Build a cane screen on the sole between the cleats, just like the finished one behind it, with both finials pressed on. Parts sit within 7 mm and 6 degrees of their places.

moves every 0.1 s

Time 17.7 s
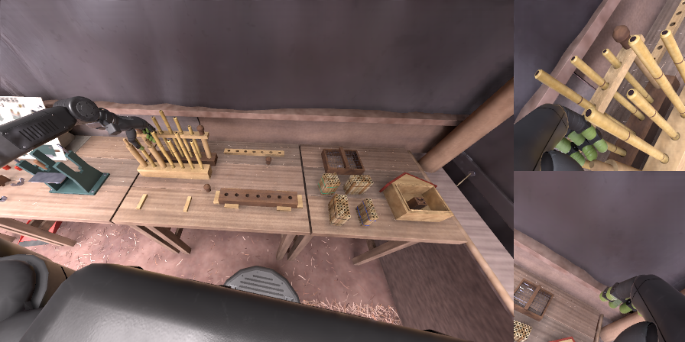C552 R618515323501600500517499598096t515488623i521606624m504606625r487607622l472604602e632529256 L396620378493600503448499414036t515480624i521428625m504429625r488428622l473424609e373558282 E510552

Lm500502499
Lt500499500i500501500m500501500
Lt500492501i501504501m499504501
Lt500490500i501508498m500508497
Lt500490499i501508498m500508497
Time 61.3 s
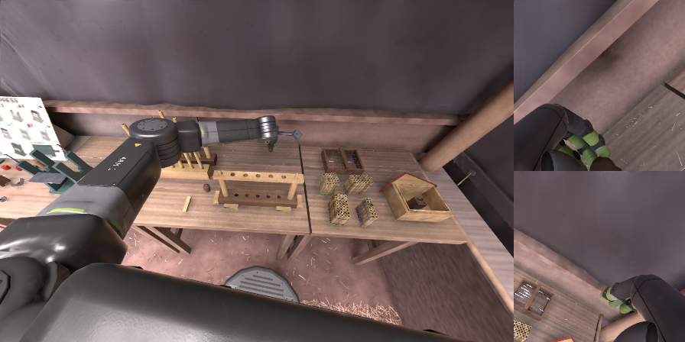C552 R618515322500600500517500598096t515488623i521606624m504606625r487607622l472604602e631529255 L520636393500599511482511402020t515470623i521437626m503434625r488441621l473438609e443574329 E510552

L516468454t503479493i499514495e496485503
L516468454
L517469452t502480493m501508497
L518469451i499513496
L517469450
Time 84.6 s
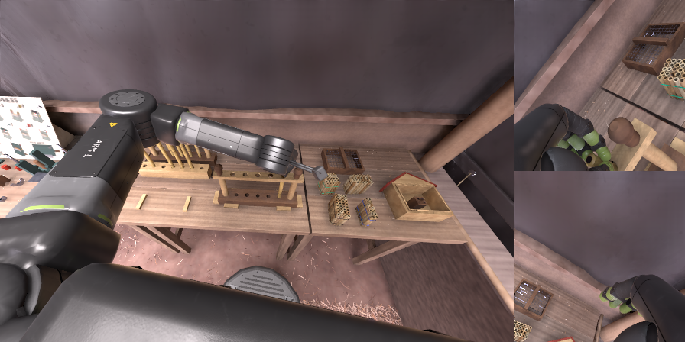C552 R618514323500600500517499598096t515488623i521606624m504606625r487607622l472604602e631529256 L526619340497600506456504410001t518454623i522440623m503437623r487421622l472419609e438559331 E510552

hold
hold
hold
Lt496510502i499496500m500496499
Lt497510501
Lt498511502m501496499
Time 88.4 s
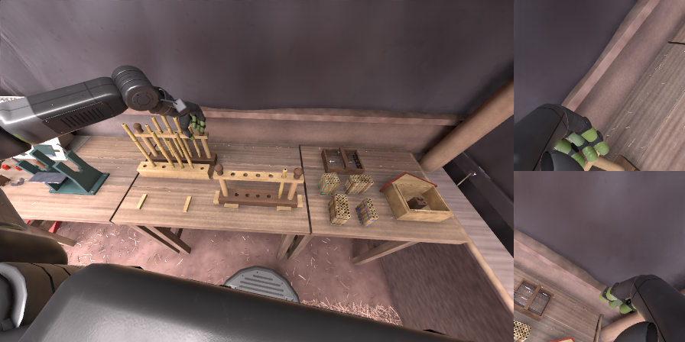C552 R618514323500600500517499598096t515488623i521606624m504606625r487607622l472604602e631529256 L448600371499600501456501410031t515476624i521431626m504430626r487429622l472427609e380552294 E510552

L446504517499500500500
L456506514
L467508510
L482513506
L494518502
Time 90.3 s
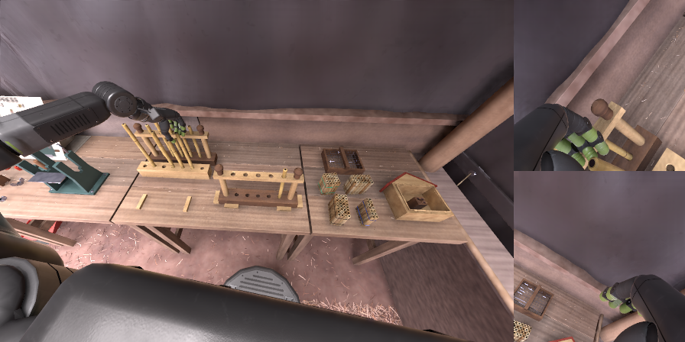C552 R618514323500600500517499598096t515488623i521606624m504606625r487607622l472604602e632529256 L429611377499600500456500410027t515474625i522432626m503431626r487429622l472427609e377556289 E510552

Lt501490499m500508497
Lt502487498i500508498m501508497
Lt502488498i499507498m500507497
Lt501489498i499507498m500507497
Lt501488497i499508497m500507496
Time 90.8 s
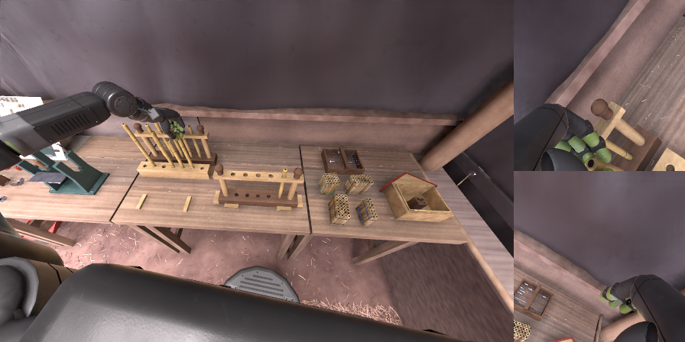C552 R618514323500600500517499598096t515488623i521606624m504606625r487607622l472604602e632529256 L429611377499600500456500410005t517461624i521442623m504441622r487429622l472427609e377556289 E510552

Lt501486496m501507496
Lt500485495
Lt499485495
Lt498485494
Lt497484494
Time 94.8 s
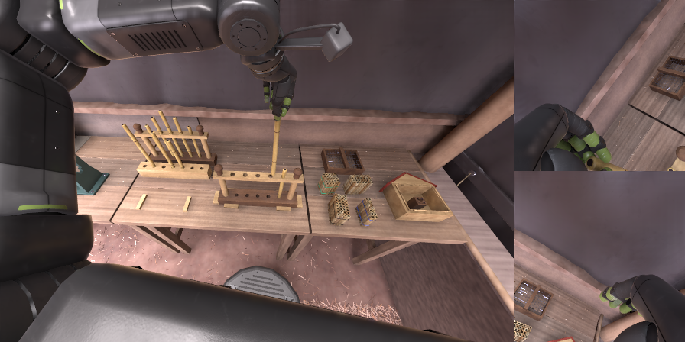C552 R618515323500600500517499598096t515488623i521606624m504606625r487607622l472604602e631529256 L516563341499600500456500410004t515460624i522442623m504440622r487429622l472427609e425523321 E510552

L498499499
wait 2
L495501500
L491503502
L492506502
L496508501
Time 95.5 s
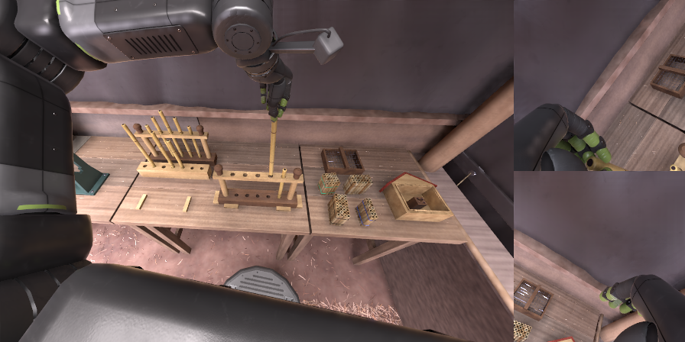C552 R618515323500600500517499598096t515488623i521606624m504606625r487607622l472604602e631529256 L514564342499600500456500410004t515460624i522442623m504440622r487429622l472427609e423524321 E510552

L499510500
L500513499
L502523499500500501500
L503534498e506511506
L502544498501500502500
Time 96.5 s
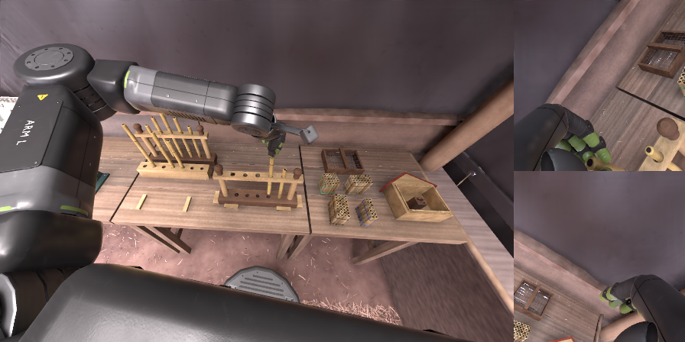C552 R618515323500600500517500598096t515488623i521606624m504606625r487607622l472604602e631529256 L515598341496600501457499410004t515460624i522442623m504440622r487429622l472427609e425540327 E510552

L499523500
L500520499
L500519499
L500518499
L499511499
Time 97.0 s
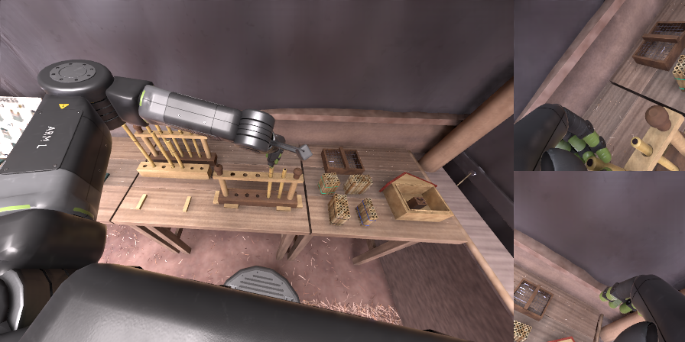C552 R618515323500600500517499598096t515488623i521606624m504606625r487607622l472604602e631529256 L516608342496600501456499410004t515460624i522442623m504440622r487429622l472427609e427546328 E510552

hold
L498499499
hold
hold
Lt497507500i499496500m500496500
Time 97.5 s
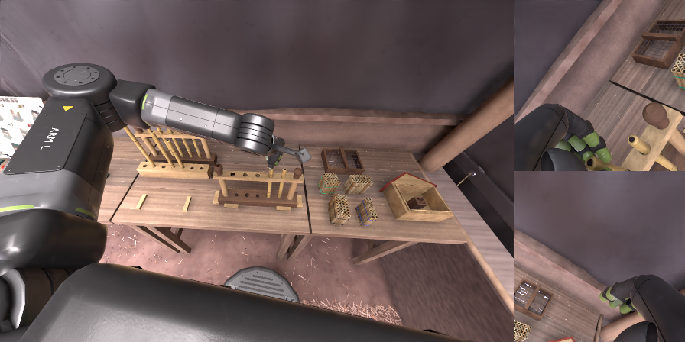C552 R618515323500600500517499598096t515488623i521606624m504606625r487607622l472604602e631529256 L516610342496600501456499410004t515460624i522442623m504440622r487429622l472427609e427546328 E510552

Lt498505499m501496499
Lt500504499
Lt500506499i499496499m501496499
Lt498510500i500496499m500494501
Lt496509501i500494501m499492503
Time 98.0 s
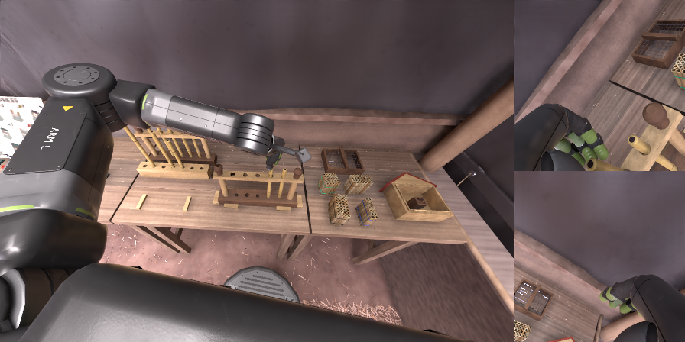C552 R618515323500600500517499598096t515488623i521606624m504606625r487607622l472604602e631529256 L516610342496600501456499410018t513468623i520436623m505433621r487429622l472427609e427546328 E510552

Lt497505501i501492502m499495502
Li501495502m499498502
Li500496501m500499501
Li500498501
Lm500499501
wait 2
L500492500t504503500i500503500m500503500
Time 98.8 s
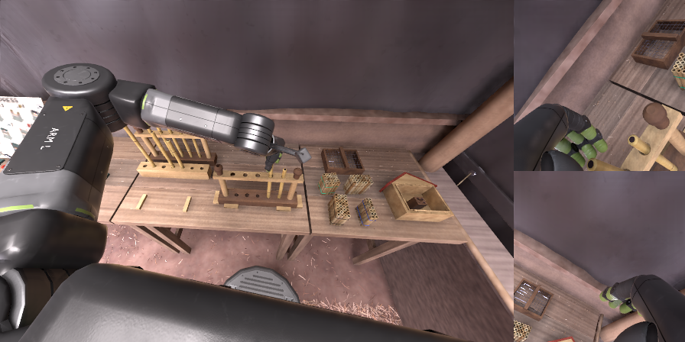C552 R618515323500600500517499598096t515488623i521606624m504606625r487607622l472604602e631529256 L516609342496600501456499410031t511473624i521428625m504427625r487429622l472427609e427546328 E510552

L501484501
L501475501i500502500
L499470500e498482497
L493470501e493482495
L484474504e485485492
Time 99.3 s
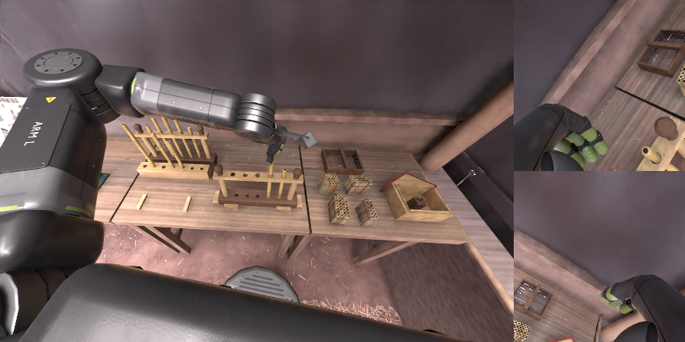C552 R618515323500600500517499598096t515488623i521606624m504606625r487607622l472604602e631529256 L515599342496600501456500410031t514476624i521430625m504430625r487429622l472427609e425540327 E510552

L469481508
L455484512
L445490515
L441495515
L440497515e450507468
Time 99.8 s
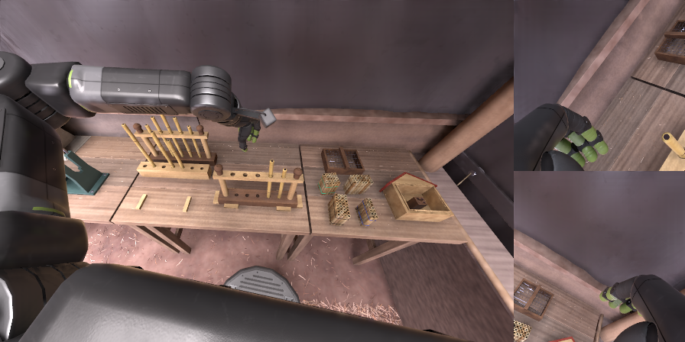C552 R617514323500600500517499598096t515488623i521606624m504606625r487607622l472604602e631529256 L494592349497600501457500410031t514476624i521430625m504430625r487429622l472427609e404540317 E510552

L441497514e453507465
L442498515e458509464
L444499515e463510464
L443499516
L441500515
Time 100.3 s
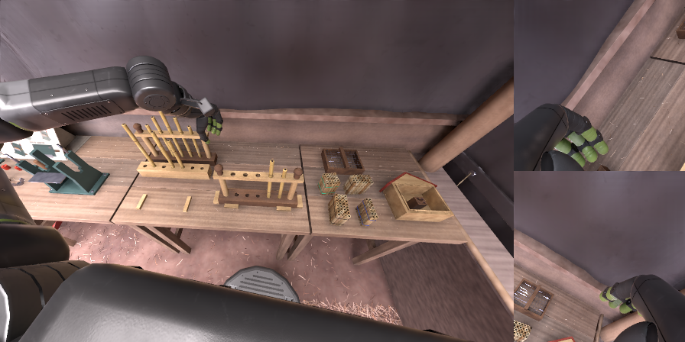C552 R618514323500600500517499598096t515488623i521606624m504606625r487607622l472604602e631529256 L466591357497600501456500410031t514476624i521430625m504430625r487429622l472427609e384544299 E510552

L441499514500499499500
L443499513
L444499513
L443499515
L444497517
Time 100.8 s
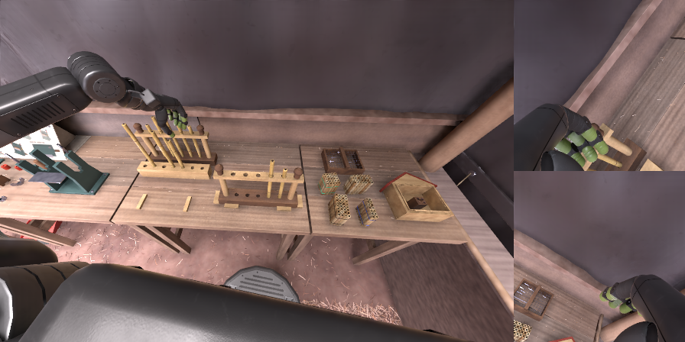C552 R618514323500600501517499598096t515488623i521606624m504606625r487607622l472604602e632529256 L437591364498600501457500410031t514476624i521430625m504430625r487429622l472427609e374550284 E510552

L443496518
L442497517499500500500
L442500515
L444502515
L444502516e501499499
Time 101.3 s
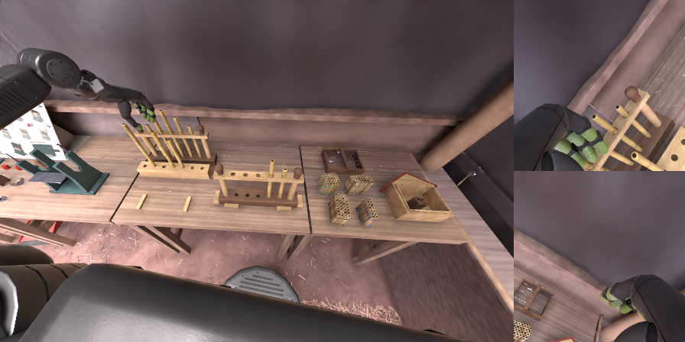C552 R618514323500600501517499598096t515488623i521606624m504606625r487607622l472604602e632529256 L408591372498600500457499410031t514476624i521430625m504430625r487429622l472427609e372552279 E510552

L446503515501500500500e502496503
L450504514
L460506511
L472508508
L486513504
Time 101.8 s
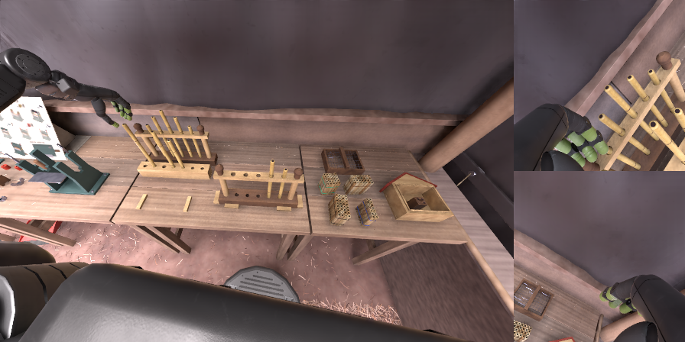C552 R618514323501600500517499598096t515488623i521606624m504606625r487607622l472604602e632529256 L386594379499600500457500410031t514476624i521430625m504430625r487429622l472427609e373551282 E510552

L495517500
L500520498
L501517499500500500500
L501511499
hold
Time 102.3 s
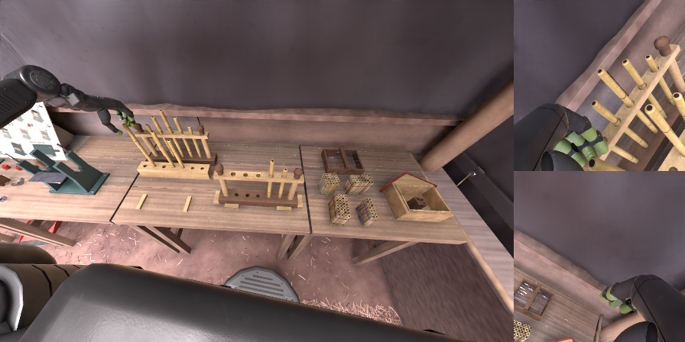C552 R618514323501600500517499598096t515488623i521606624m504606625r487607622l472604602e632529256 L384603379498600500457500410031t514476624i521430625m504430625r487429622l472427609e373553282 E510552

L501499499
hold
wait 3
L502498500
hold
hold
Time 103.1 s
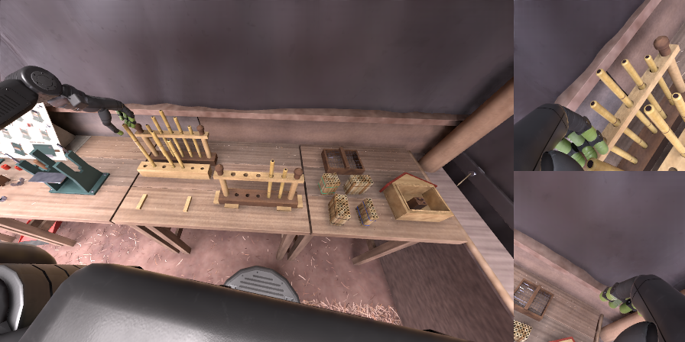C552 R618514323501600500517499598096t515488623i521606624m504606625r487607622l472604602e632529256 L385603379499600500457500410031t514476624i521430625m504430625r487429622l472427609e373553282 E510552

hold
Lt501494501i500504501m500504501
Lt501491500i501508498m500508497
Lt501491500i501508498
Lt501489499i500508498m500508497
Lt501489499i500507498m500506498
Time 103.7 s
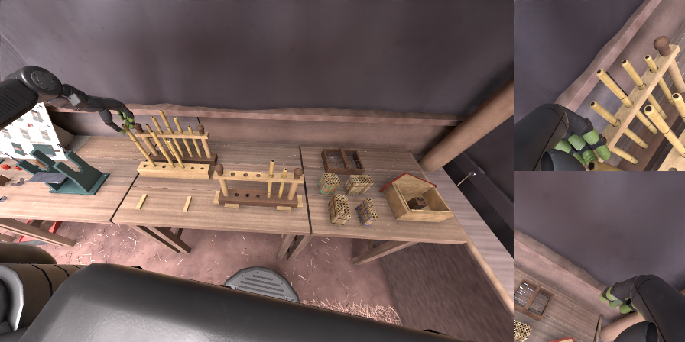C552 R618514323501600500517499598096t515488623i521606624m504606625r487607622l472604602e632529256 L385603379498600500457500410013t516466624i522439624m504438622r487429622l472427609e373553282 E510552

Lt502489498i500507498m500506498
Lt502487497i500507498m500507497
Lt501485496i499507498
Lt500485495m501506497
Lt498485495i499505498
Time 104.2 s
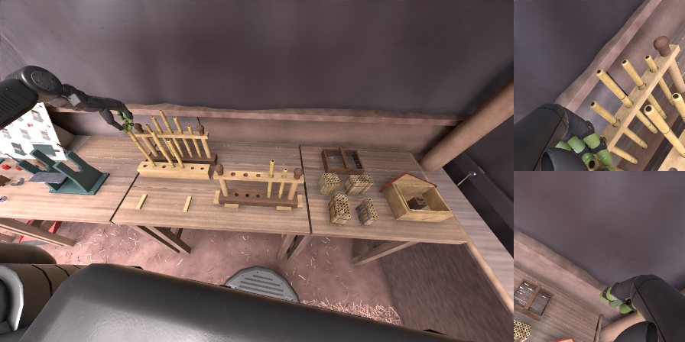C552 R618514323501600500517499598096t515488623i521606624m504606625r487607622l472604602e632529256 L385603379498600500457500410002t518459624i522444623m503441622r487429622l472427609e373553282 E510552

Lt497484494
Lm501506497
hold
L500494499
L500485499
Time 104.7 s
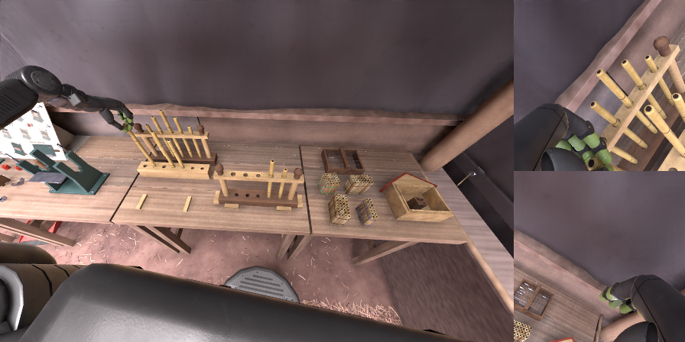C552 R618514323501600500517499598096t515488623i521606624m504606625r487607622l472604602e632529256 L385603379498600500457500410002t517458624i522444623m504439622r487429622l472427609e373553282 E510552

L500473499
L501462499
L503456495
L505459486
L506467478
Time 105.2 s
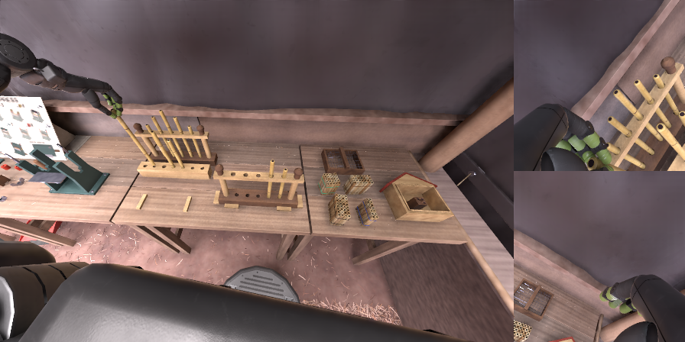C552 R618514323501600500517499598096t515488623i521606624m504606625r487607622l472604602e632529256 L386585377498600501457500410002t517458624i522444623m504439622r487429622l472427609e373551281 E510552

L506478475
L514486476
L528488479
L543487483
L553486487
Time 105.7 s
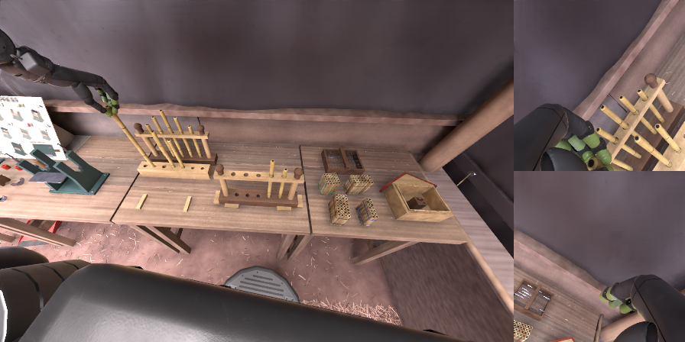C552 R618514323501600500517499598096t515488623i521606624m504606625r487607622l472604602e632529256 L396577367498600501457500410002t517458624i522444623m504439622r487429622l472427609e370552274 E510552

L559486491
L559487495
L559487496e508488518
L560485496
L561483495
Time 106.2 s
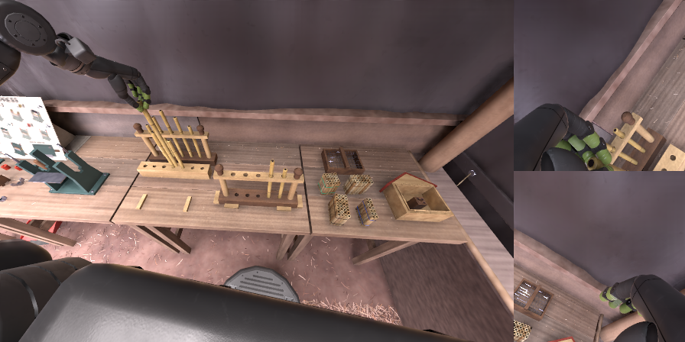C552 R618514323501600500517499598096t515488623i521606624m504606625r487607622l472604602e632529256 L425570364498600501457500410002t517458624i522444623m504439623r487429622l472427609e373547280 E510552

L560485494
L558486493
L558487491e519481527
L557488490e522478527
L558488490
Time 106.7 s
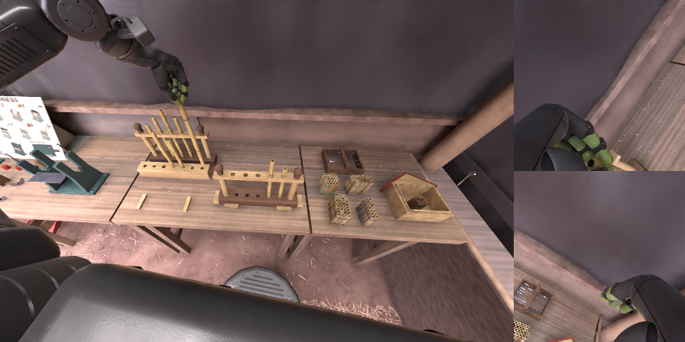C552 R618514323501600500517499598096t515488623i521606624m504606625r487607622l472604602e631529256 L454564360498600500457500410002t517458624i522444623m504438623r487429622l472427609e382539294 E510552

L558487491
L556485491
L557484491e536475527
L557484491e540474525
L556485489e541475522
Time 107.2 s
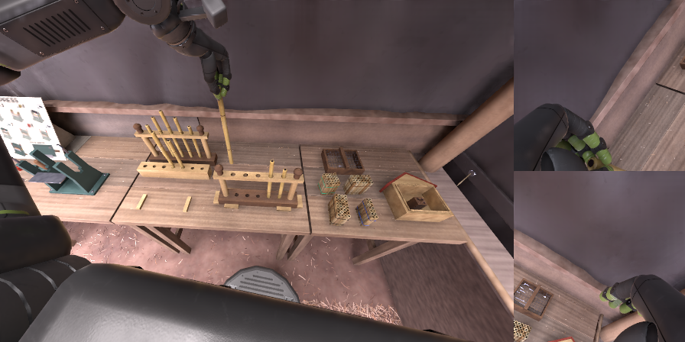C552 R618515323500600500517499598096t515488623i521606624m504606625r487607622l472604602e631529256 L483557356498600500457499410002t517458624i522444623m504438623r487429622l472427609e399527308 E510552

L551487484
L542489478
L531491472
L520496473
L512503479
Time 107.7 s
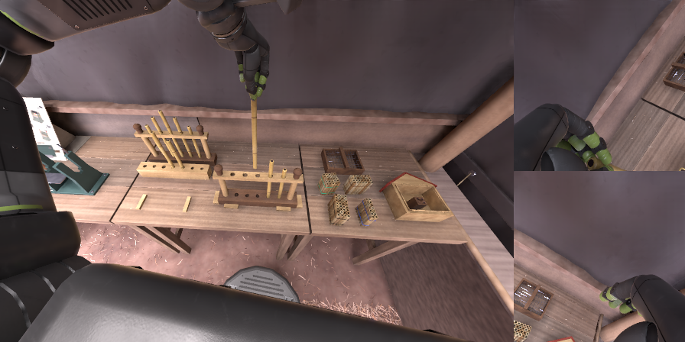C552 R618515323500600500517500598096t515488623i521606624m504606625r487607622l472604602e631529256 L502553345498600500457500410002t517458624i522444623m504438623r487429622l472427609e413519314 E510552

L506506488
L502504495
hold
hold
L499499499500501500500
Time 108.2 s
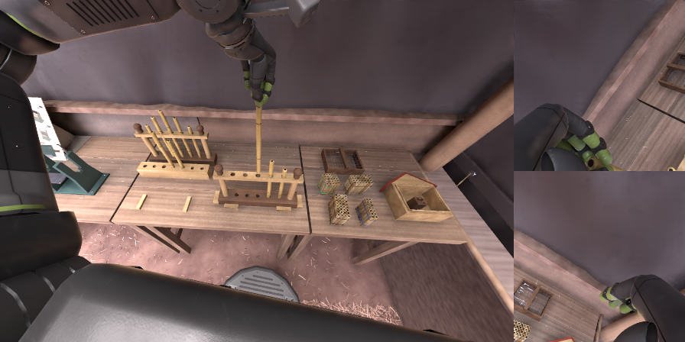C552 R618515323500600500517499598096t515488623i521606624m504606625r487607622l472604602e631529256 L505555342498600500457500410002t517458624i522444623m504438623r487429622l472427609e415519315 E510552

hold
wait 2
L498499499
L497499499
L496500498
hold
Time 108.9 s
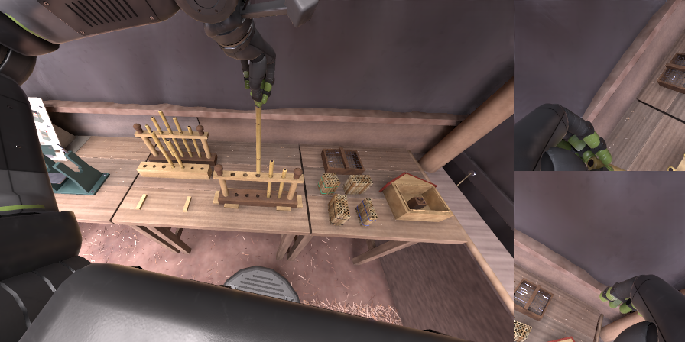C552 R618515323500600500517500598096t515488623i521606624m504606625r487607622l472604602e631529256 L504555342498600500456500410002t517458624i522444623m504438623r487429622l472427609e414519315 E510552

hold
hold
L498504499
L499509499
L499511499e499502500
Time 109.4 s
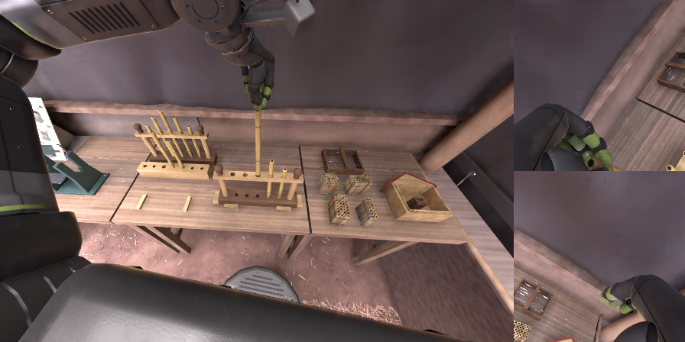C552 R618515323500600500517499598096t515488623i521606624m504606625r487607622l472604602e631529256 L504557342498600500456500410002t517458624i522444623m504438623r487429622l472427609e414520315 E510552

L498511499
L498515499
L499522499
L499532499
L499539500
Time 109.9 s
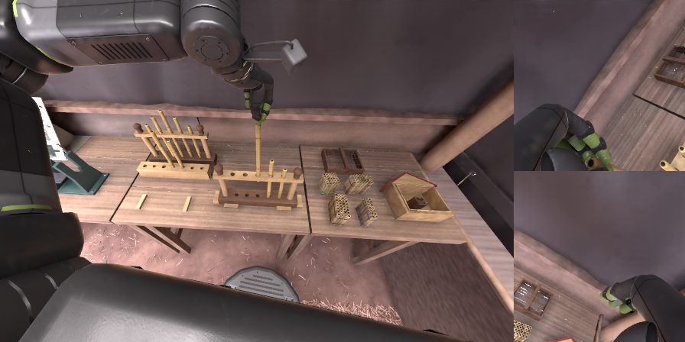C552 R618514323500600501517499598096t515488623i521606624m504606625r487607622l472604602e631529256 L504569342498600500456499410002t517458624i522444623m504438623r487429622l472427609e413523317 E510552

L499544499e499516507
L500543498
L500541498
L501538498
L500530499
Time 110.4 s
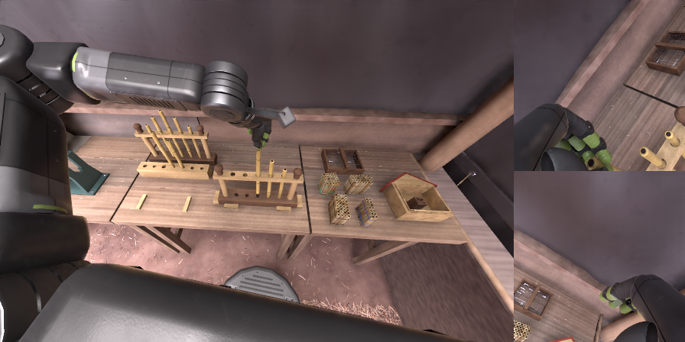C552 R618515323500600500517499598096t515488623i521606624m504606625r487607622l472604602e631529256 L505590342498600500456499410002t517458624i522444623m504438623r487429622l472427609e414532320 E510552

L500523499
L499519500
L498519499
L498518499e502506502
L498517500e502506502
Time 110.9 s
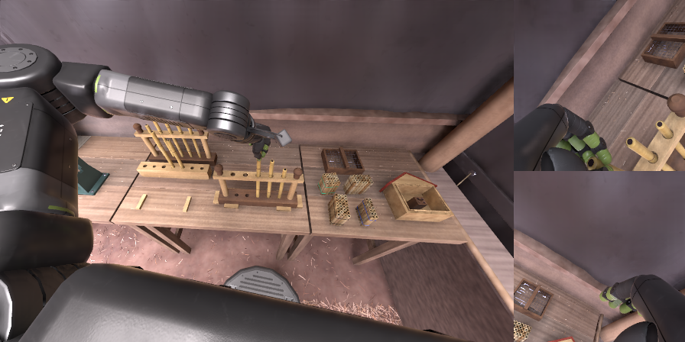C552 R618515323500600500517499598096t515488623i521606624m504606625r487607622l472604602e631529256 L505600342498600500456499410002t517458624i522444623m504438623r487429622l472427609e415538322 E510552

L499510500
hold
hold
hold
Lt496508500i499496500m500496499
L498499499t497507500m501496499
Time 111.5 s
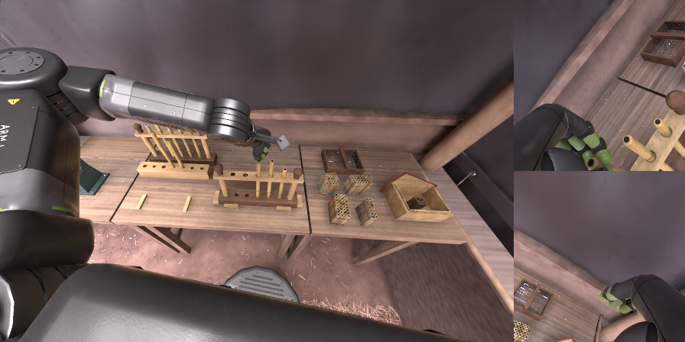C552 R618515323500600500517499598096t515488623i521606624m504606625r487607622l472604602e631529256 L505602342498600500456500410003t516459624i522444623m504438622r487429622l472427609e415539323 E510552

Lt499507500m501496499
Lt499510500i499496499m501496499
Lt498510500i500496500m500493502
Lt497508500i500494501m499493502
Lt497504500i501492502m499496502
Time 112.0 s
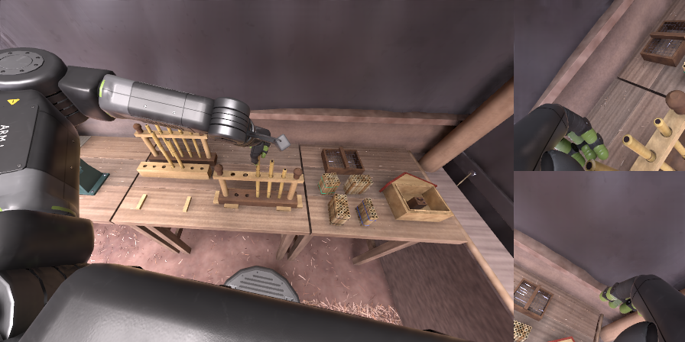C552 R618515323500600500517499598096t515488623i521606624m504606625r487607622l472604602e631529256 L505602342498600500456500410025t513473624i521437623m505429623r487429622l472427609e415539323 E510552

Lt498501500i500492502m499498502
Lt499500500i500493502
Lt500499500i500495501m500499502
Lt500499500
hold
hold
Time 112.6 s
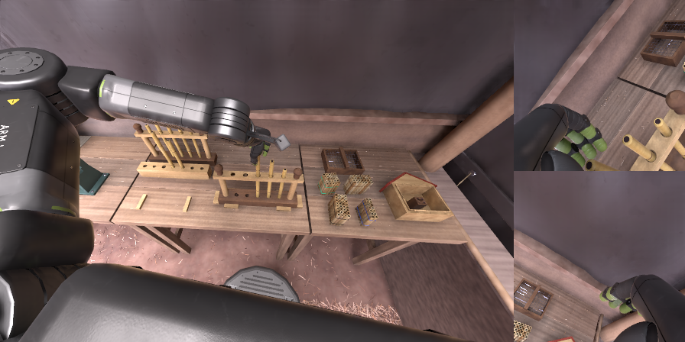C552 R618515323500600500517499598096t515488623i521606624m504606625r487607622l472604602e631529256 L505602342498600500456500410032t511473624i521426625m504426626r487429622l472427609e415539323 E510552

L499491501t504503500i500501500m500501499
L500483502i500504500m500504499
L500474502m500504500
L498471500
L493474500
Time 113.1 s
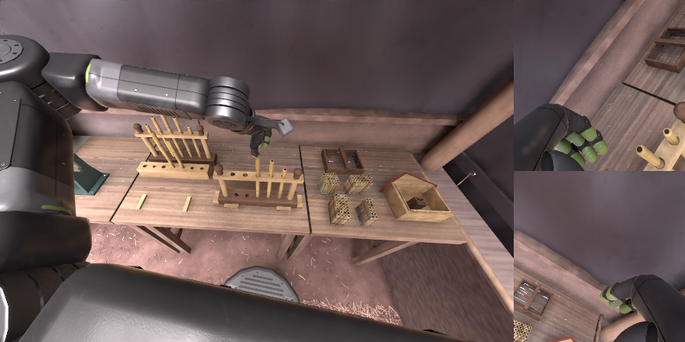C552 R618515323500600500517500598096t515488623i521606624m504606625r487607622l472604602e631529256 L505592343498600500456500410031t515476624i521430625m504430625r487429622l472427609e414535322 E510552

L486482502
L471491507
L457495513e463503478
L448497517
L445498518
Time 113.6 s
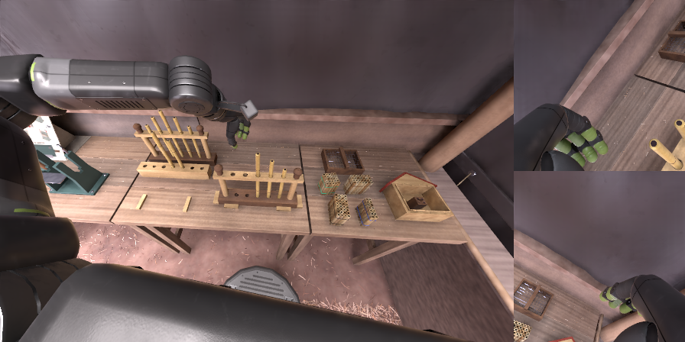C552 R618515323500600500517500598096t515488623i521606624m504606625r487607622l472604602e631529256 L488589349498600500456500410031t515476624i521430625m504430625r487429622l472427609e400536313 E510552

L443500518
L442502519
L442502519
L443502519
L442503519e476510468
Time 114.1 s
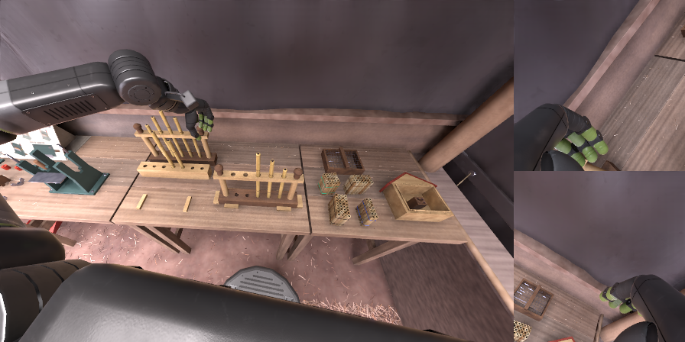C552 R618515323500600500517499598096t515488623i521606624m504606625r487607622l472604602e631529256 L459590359499600500456500410031t515476624i521430625m504430625r487429622l472427609e382544296 E510552

L441505519
L441504519
L441504519
L442505519
L443508518
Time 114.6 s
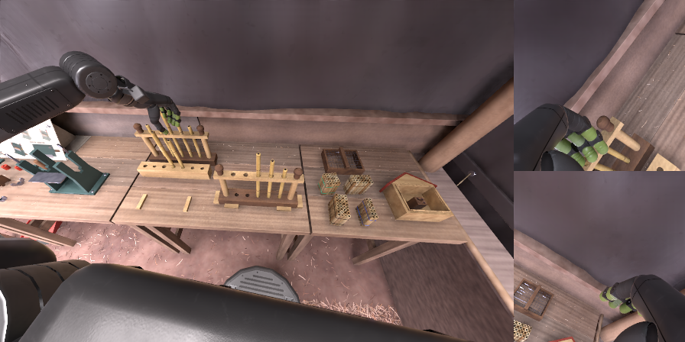C552 R618514323500600501517499598096t515488623i521606624m504606625r487607622l472604602e632529256 L430593369499600500456500410031t515476624i521430625m504430625r487429622l472427609e374549284 E510552

L444512519
L448514519
L456516517
L465518513
L479522508
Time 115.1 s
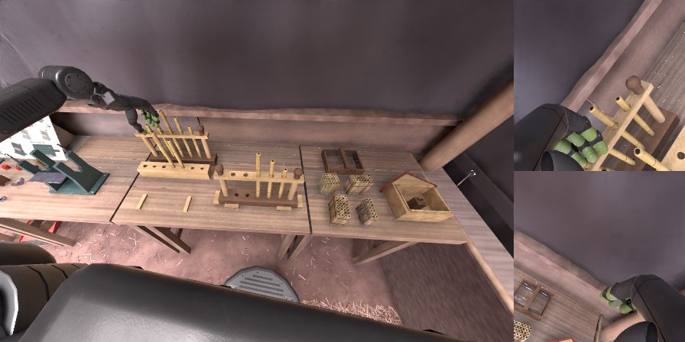C552 R618514323501600500517499598096t515488623i521606624m504606625r487607622l472604602e632529256 L407601377499600500456500410031t515476624i521430625m504430625r487429622l472427609e373552282 E510552

L490525503
L498523500
L500518500500499500500e501500501
L501510500e502499501
Le501498501
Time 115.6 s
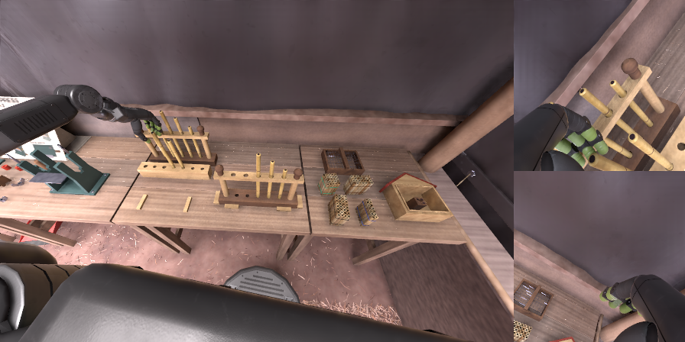C552 R618515323500600501517499598096t515488623i521606624m504606625r487607622l472604602e632529256 L406611378499600500457499410031t515476624i521430625m504430625r487429622l472427609e373553283 E510552

hold
hold
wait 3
L502499500
hold
L502498500
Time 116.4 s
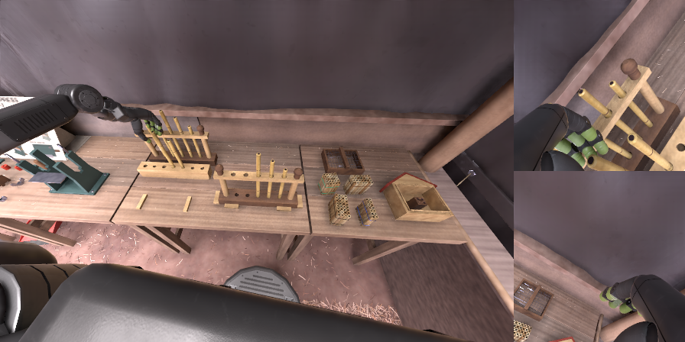C552 R618515323501600500517499598096t515488623i521606624m504606625r487607622l472604602e632529256 L406611378499600500457499410031t515476624i521430625m504430625r487429622l472427609e374553283 E510552

hold
hold
hold
Lt501492501i501504501m500504501
Lt501491500i501508498m500508497
Lt501491500i501508498m500508497
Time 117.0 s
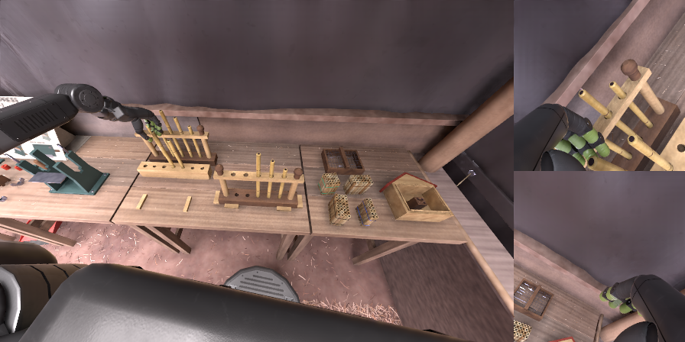C552 R618515323500600500517499598096t515488623i521606624m504606625r487607622l472604602e632529256 L407610378499600500457499410018t516469625i522436625m504436624r487429622l472427609e374553283 E510552

Lt501489499i500508498m500508497
Lt501489498i500506498m500507497
Lt502488498i499506499m500507497
Lt502487496i499507498m501507496
Lt501485495m501507496
